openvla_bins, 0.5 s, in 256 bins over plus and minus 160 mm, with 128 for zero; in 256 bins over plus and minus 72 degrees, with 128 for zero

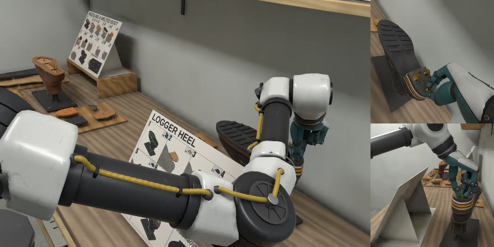R 275 74 830, -4 90 44, 47 -37 80, 5, tips 12 37 124, 24 54 124, 6 59 126, -9 41 58, -21 41 53. Base. Camera 658, 4 -90 -44

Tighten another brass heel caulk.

128 129 128 126 195 161 0 129 127 129 128 129 129 129 129 129 127 130 127 128 129 127 128 128 128
